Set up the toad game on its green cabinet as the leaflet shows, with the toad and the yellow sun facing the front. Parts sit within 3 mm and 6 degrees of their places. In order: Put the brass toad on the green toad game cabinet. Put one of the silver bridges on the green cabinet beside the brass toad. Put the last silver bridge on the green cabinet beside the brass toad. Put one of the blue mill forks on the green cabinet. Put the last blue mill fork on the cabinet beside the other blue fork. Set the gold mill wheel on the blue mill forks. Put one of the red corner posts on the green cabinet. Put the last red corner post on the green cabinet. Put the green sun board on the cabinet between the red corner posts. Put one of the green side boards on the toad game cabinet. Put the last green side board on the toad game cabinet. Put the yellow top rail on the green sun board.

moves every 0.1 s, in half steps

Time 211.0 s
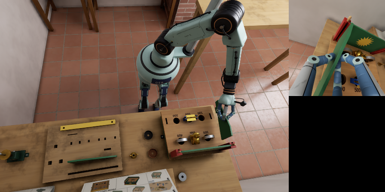C564 R634716321499560420400502504003t500488645i506506643m495506643e591605392

R506530477
R497518486
hold
R500500500
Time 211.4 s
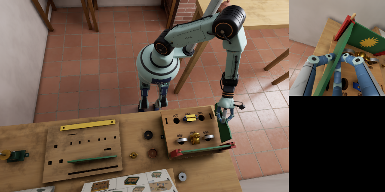C564 R633719319499560420400503503003t500488645i506506643m495506643e594608389

hold
hold
R499500497
R500500496
R500500494499500497500
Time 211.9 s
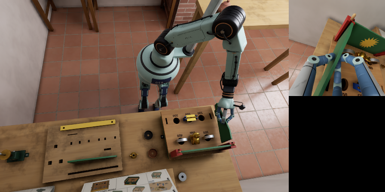C564 R634719318500560420400503503003t500488645i506506643m495506643e594608388

R501502492
R501502492
R502502490
R505500491
